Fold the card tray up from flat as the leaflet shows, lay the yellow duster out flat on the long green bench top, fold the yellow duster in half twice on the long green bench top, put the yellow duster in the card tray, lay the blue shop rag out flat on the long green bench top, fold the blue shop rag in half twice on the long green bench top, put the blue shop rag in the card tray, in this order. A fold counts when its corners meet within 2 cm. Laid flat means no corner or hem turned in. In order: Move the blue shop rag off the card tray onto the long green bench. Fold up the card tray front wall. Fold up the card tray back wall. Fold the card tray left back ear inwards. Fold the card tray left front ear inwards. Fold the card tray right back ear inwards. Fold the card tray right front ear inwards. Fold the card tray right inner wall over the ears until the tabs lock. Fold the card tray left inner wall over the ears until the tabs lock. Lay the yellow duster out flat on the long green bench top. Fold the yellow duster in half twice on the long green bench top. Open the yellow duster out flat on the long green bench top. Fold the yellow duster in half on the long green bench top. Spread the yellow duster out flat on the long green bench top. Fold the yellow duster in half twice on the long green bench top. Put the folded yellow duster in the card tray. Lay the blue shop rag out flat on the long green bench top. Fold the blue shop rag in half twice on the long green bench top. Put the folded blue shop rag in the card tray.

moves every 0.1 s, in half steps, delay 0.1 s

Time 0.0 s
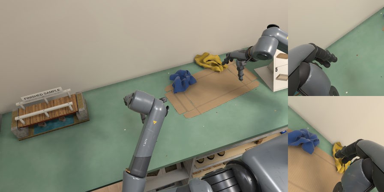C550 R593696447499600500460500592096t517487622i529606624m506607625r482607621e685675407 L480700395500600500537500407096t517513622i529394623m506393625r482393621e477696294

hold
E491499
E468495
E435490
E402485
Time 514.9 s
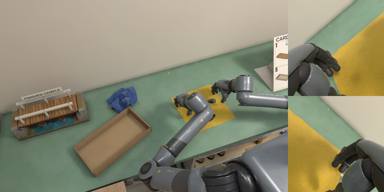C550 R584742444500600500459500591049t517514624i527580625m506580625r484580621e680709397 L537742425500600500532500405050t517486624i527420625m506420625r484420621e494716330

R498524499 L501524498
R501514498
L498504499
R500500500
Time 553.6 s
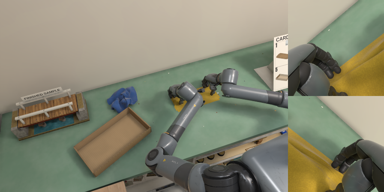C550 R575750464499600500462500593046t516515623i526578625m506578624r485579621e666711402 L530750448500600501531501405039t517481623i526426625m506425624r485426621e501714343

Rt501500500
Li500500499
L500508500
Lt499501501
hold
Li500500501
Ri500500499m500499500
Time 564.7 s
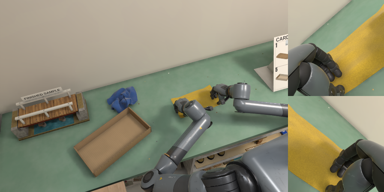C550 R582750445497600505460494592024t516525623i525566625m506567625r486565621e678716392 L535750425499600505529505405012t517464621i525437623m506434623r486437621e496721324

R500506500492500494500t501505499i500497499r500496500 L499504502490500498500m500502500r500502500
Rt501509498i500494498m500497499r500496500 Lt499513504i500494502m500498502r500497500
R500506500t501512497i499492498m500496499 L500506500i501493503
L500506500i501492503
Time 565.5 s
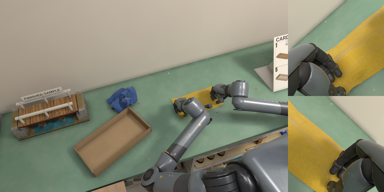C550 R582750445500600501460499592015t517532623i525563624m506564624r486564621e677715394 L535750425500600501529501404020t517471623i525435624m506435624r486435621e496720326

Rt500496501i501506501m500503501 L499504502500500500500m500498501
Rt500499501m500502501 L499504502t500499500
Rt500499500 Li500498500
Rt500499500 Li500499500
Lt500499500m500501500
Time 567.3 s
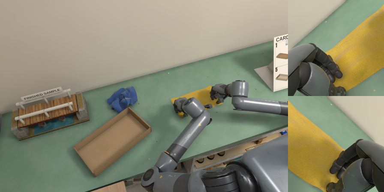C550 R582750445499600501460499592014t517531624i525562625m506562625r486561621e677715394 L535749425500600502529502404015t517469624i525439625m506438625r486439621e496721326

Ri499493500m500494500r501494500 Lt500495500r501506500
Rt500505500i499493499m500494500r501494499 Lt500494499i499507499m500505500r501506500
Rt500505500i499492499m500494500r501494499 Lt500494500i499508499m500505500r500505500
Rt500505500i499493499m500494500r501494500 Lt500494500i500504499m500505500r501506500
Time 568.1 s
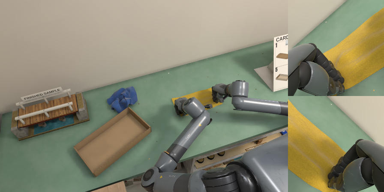C550 R582750445499600501460499592000t517539625i524550625m506548625r487548621e677715394 L535749425500600502529502404000t516463625i524450625m506447625r487452621e496721326

Rt501512496i499493498m500497498 Lt501485496i499507498m500502498
Rt502518493i499490496m500495497 Lt502478493i499509496m500503497
R501508503t503519492i499489495 Lt502478492i499509496m500505497
hold
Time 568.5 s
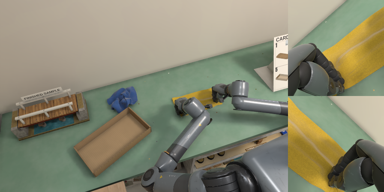C550 R582750444500600501460499592000t516542624i524550625m506547624r487548621e677715394 L535749425500600501529502404000t516462625i523453624m506447625r487452621e496721326

R501506503t503516494
Ri499489496
hold
R501502503 L497504503
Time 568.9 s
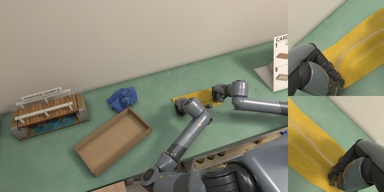C550 R582750445499600501460499592000t516543623i524550625m506547624r487548621e677715394 L535749425500600501529501404000t515461624i523455623m506448625r487452621e496721326

R501496503 L497498503
R501486503 L496490505
R500474500502500501500 L497478507
R500468500 L499474508
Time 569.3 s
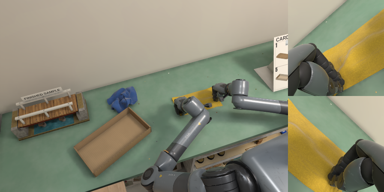C550 R582748445500600500460500592000t515543623i524550625m506546624r487548621e677715394 L535748426500600501529501404000t515461624i523455623m506448625r487452621e496720326

R504468502504500502500 L498476510
R505470504506500502500 L496478516
R507472505507500503500t501499500i500501500m500505501r500504500 L497478518
R507474505507500503500 L497480518
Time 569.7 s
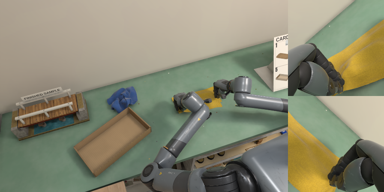C550 R583741446498600504460496592000t515543623i524550625m506546624r487548621e677714395 L534743429500600501529501404000t515461624i523455623m506448625r487452621e496719329

R505476504507500503500i500501500 L495484517
R503478503506500502500t502507498i500496498m500500499 L496486514
R503484503504500502500t502511497i500494498m500498499 L496490509
R501490503t502512496i499494497m500497498 L497494507
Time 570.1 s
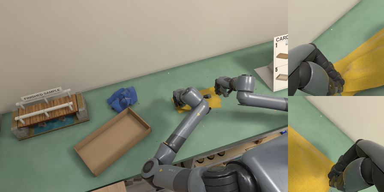C550 R584736447496600508461491591000t516542623i524551625m506550624r487552621e679713395 L533740432500600501529501404000t515461624i523455623m506448625r487452621e496717333

Rt502510497m500498499
Rt502506498i500496498m500499499
Rt502508497i500494498m500498499
Rt502509497
Ri499493498
hold
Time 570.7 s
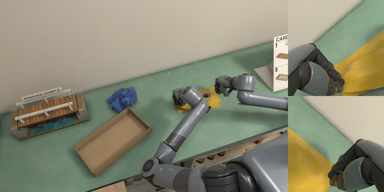C550 R584736447496600509461490591000t516544623i524552625m506551624r487552621e679712395 L533739433500600501529501404000t515461624i523455623m506448625r487452621e496717334

Rt502507498i500494498m500498499
Rt502506498i500495498
Rt502505498
hold
Rt502507497
Rt502510497i499493498m500498499
Rt502512496i499493497m500497499
Rt502511496
Rt502505498i500496498m500499499
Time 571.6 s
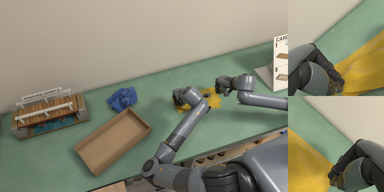C550 R584736447496600509461490591000t515544623i524552625m506550624r487552621e679712395 L533739433500600501529501404000t515461624i523455623m506448625r487452621e496717334

Rt502506498i500495498
Rt502509497i499494498m500498499
Rt503512496i499492497m500497499
Rt503511496
Rt502508497i499494497m500498499
Rt502506498i500494498
Rt502507498
Rt503509497i499493498m500497499
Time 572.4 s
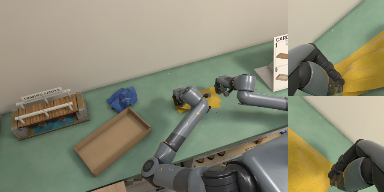C550 R584736447496600509461490591000t515544623i524552625m506551624r487552621e679712395 L533739433500600501529501404000t515461624i523454623m506448625r487452621e496717334

Rt502507498i499494498m500498499
Rt502505498i500495498
Ri500496498m500499499
Ri500496498
Rt502509497i499493498m500498499
Rt503512496i499491497m500497499
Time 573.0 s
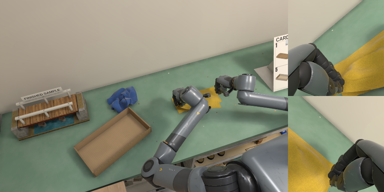C550 R584736447496600509461490591000t516544623i524552625m506551624r487552621e679712395 L533739433500600501529501404000t515461624i523454623m506448625r487452621e496717334

Rt503511496i499492497
Rt502507498i500494498m500498500
Rt502506498i500495498m500499499
Rt502505498
Rt502504499i500496498m500499499
Rt502508497i500494497m500498499
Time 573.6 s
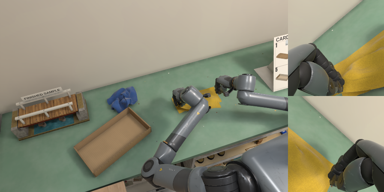C550 R584736447496600509461490591000t515544623i524552625m506551624r487552621e679712395 L533739433500600501529501404000t515461624i523454623m506448625r487452621e496717334

Rt503510496i499493497m500497499
Rt503511496
Rt503512496i499491497
Ri499491497
Rt502509497i499493497
Rt502505498i500495498m500498499
Rt502504498m500499499
Rt502506498i500494498m500498499
Rt503510496i499492497m500497498
Rt503512496i499491497
Rt503511496i499492497m500497499
Rm500497499
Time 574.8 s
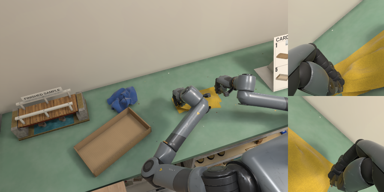C550 R584736447496600509461490591000t515545623i524552625m506550624r487552621e679712395 L533739433500600501529501404000t515461624i523454623m506448625r487452621e496717334

Rt502509497i499493497m500498499
Rt502508498i499494498
hold
Rt502507498m500498499
Rt502503499i500496498m500499500
Rt502502500i500497499
Rt502502499
Rt502503499i500496499
Rt501500500i500497499m500500499
Rt501504499i500496498m500499499
hold
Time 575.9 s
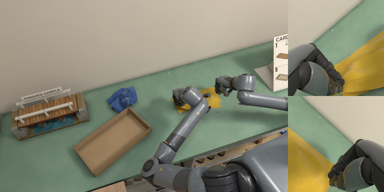C550 R584736447496600509461490591000t516543624i524552625m506551624r487552621e679712395 L533739433500600501529501404000t515461624i523454623m506448625r487452621e496717334

Rt502506498i500495498
Rt502507497m500498499
Ri500494498
R501498498500496500500t502503499i500497499m500501500r500502500 L501500498
R499498497500488500500t501491501i501509501m500510501r499512501 L502502496
R498496495498478499500t501478501i502518500m500523502r498517500 L501504492
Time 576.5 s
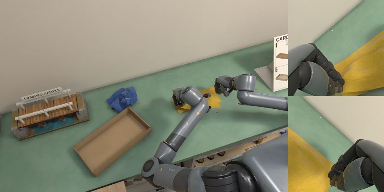C550 R584736447496600509460490591000t516544623i524553625m506551624r487552621e680712395 L533739433500600501529501404000t515461624i523454623m506448625r487452621e496717334

R496496494497470497500t501476501i502521500m500519501r498520500 L502504490
R496494494497468497500t500482500m500514499r499513499 L503504488
R494494493496468498500m500506499r499508499e517474507 L503504488
R495494491496466498500 L503506488
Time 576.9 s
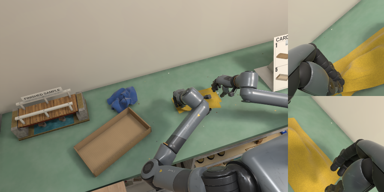C550 R583735446496600506442493581034t517522624i526572625m506572625r485572621e683709396 L534740431500600501529501404000t515461624i523454623m506448625r487452621e496718332

R497492492497466497500r500501500 L505506489
R496492494497466497500 L505506489
R496494494496466498500 L503504488
R494494493496468498500 L504504486
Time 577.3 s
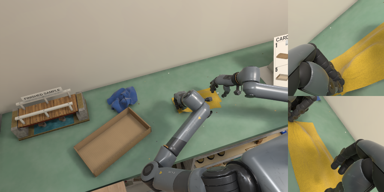C550 R582733444497600503423496564039t516519624i526575625m506575625r485575621e685703397 L534741428500600501529501404000t515461624i523454623m506448625r487452621e496718330

R495494491497468497500 L505504487
R495494491496466498500 L505504489
R495496491496466498500 L505504489
R495498491498466499500 L505506487
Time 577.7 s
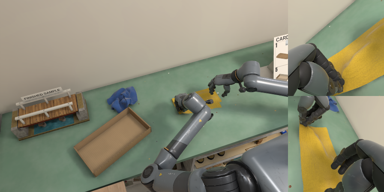C550 R580732442499600500410499543039t516519624i526575625m506575625r485575621e686699400 L535742426499600501529501404000t515461624i523454623m506448625r487452621e496719328

R495500491500466500500 L504506486
R496504490500466500500 L503504488
R496504490500468500500 L505502489
R496504490500468500500 L505504487
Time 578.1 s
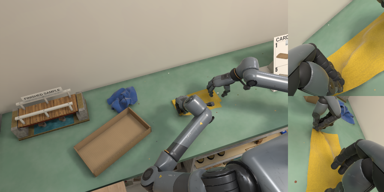C550 R579733441499600500402499518039t516519624i526575625m506575625r485575621e685697401 L536743423500600501529501404000t515461624i523454623m506448625r487452621e496720326

R496504490498466499500 L504504486
R495504487498466499500 L503504488
R496504488500466500500 L505502489
R496504490500468500500 L505502489e494498493
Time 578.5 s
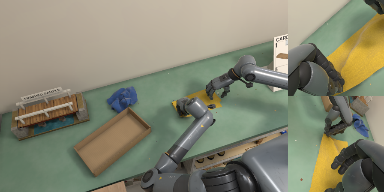C550 R578734438500600499400500493039t516519624i526575625m506575625r485575621e682696403 L537744421500600501529501404000t515461624i523454623m506448625r487452621e496721324

R497502492500472500500 L504502491
R497502492500476500500 L503502493
R496502494500482500500 L503502493
R499500497500490500500
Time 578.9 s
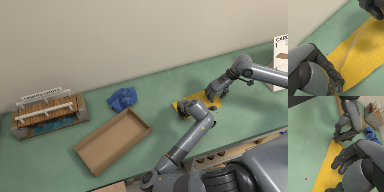C550 R577734436500600499404499472039t516519624i526575625m506575625r485575621e679697405 L538745419500600501529501404000t515461624i523454623m506448625r487452621e495721323

R501500498
hold
hold
hold
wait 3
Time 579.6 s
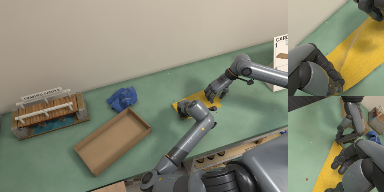C550 R577734436500600499405499467039t516519624i526575625m506575625r485575621e678697406 L538745418500600501529501404000t515461624i523454623m506448625r487452621e495721322

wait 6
R500506500500498500500t500499500i500501500m500501500r500501500
R497516501500496500500
R497526501500496500500
R497530501500494500500
R497532501
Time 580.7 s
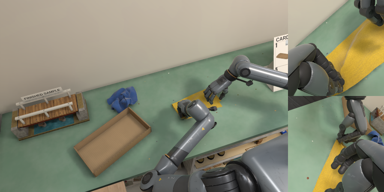C550 R577738436500600499406499466041t516518624i526576625m506576625r485576621e677698406 L538745418500600501529501404000t515461624i523454623m506448625r487452621e495721322

R499532502500496500500
R499530502
R498526499500498500500
R500522500
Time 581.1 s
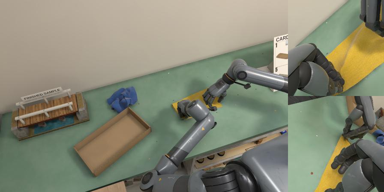C550 R576744436500600499407499463041t516518624i526576625m506576625r485576621e676701405 L538745418500600501529501404000t515461624i523454623m506447625r487452621e495721322

R502516501
hold
hold
hold
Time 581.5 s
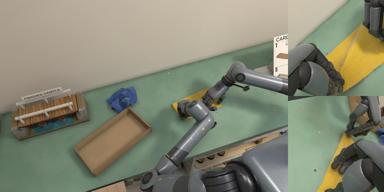C550 R576748436500600499407499462041t516518624i526576625m506576625r485576621e675702404 L538745418500600501529501404000t515461624i523454623m506447625r487452621e495721322

hold
hold
hold
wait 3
R500506500
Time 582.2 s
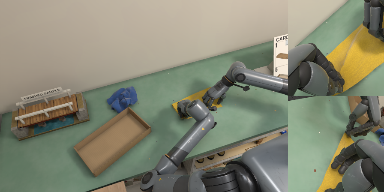C550 R576748436500600499407499462041t516518624i526576625m506576625r485576621e675702404 L538745418500600501529501404000t515461624i523454623m506447625r487452621e495721322

R500514500
R498518499
R498516499
R501514498
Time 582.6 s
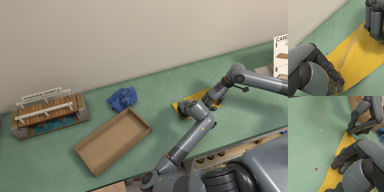C550 R576750436500600499407499462041t517517624i526576625m506575625r485576621e675703404 L538745418500600501529501404000t515461624i523454623m506447625r487452621e495721322

R501512498m500501500
R502510501i500501499
Rt501500500
hold
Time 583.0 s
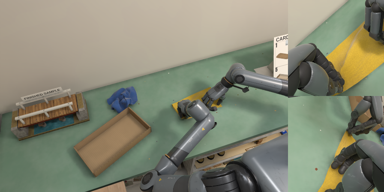C550 R576750436500600500407500462041t517517624i526576625m506576624r485576621e675703404 L538745418500600501529501404000t515461624i523454623m506447625r487452621e495721322

R501508498
hold
hold
Rm500502501
hold
hold
Rt501501500
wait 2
R501508498499500497500
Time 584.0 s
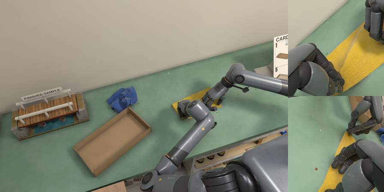C550 R576750436500600500407499462042t517517623i526576624m506576624r485576621e675703404 L538745418500600501529501404000t515461624i523454623m506447625r487452621e495721322

hold
hold
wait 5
Rt500504500i500497500m500497500r500496500
Rt500505500i500496500m500496500r500495500
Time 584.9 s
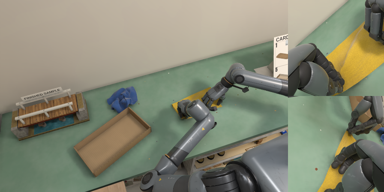C550 R576750436500600500407500462042t517518623i526576624m506576624r485576621e675703404 L538745418500600501529501404000t515461624i523454623m506447625r487452621e495721322

Rm500496500
Rt500504500i500496500m500496500r500495500
Rt500504500m500496500r500495500
Rt500504500i500497500m500496500r500495500
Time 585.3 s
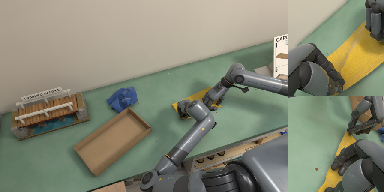C550 R576750436501600500407500462034t517521624i526571624m506571624r485570621e675703404 L538745418500600501529501404000t515461624i523454623m506447625r487452621e495721322

R500506500t500504500i500497501m500496501r500495500
Rt500505500i500497501m500496501r500495500
R500508500t500505500i500496500m500496500r500495500
R502508501t500505500i499494500m500495500r500495500
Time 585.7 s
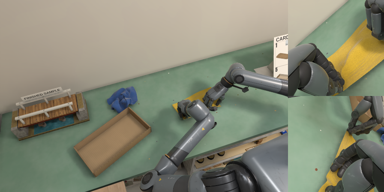C550 R576750436500600500407500462026t517525624i525568625m506566625r486563621e675703404 L538745418500600501529501404000t515461624i523454623m506447625r487452621e495721322

Rt500505500i499494500m500495500r500495500
Rt500505500m500495500r500495500
Rt500505500i499494500m500495500r500495500
Rt500505500i499493500m500495500r500495500
